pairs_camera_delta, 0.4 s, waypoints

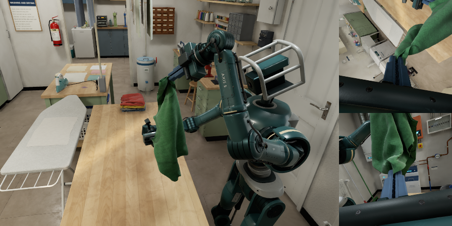R -40 152 1105, 40 26 -88, -92 16 -36, 3. L 11 -126 795, -64 36 68, 18 93 -32, 3. Base. Camera 1790, 2 -89 -46

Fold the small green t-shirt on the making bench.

R: position x=-4 y=-51 z=+6 rotation rx=+5.2 ry=+3.4 rz=+3.7 grip=-3 | L: position x=+10 y=+56 z=-33 rotation rx=+12.9 ry=-2.3 rz=-6.6 grip=+2 | base forward=+0 left=+0 turn_left=+0.0
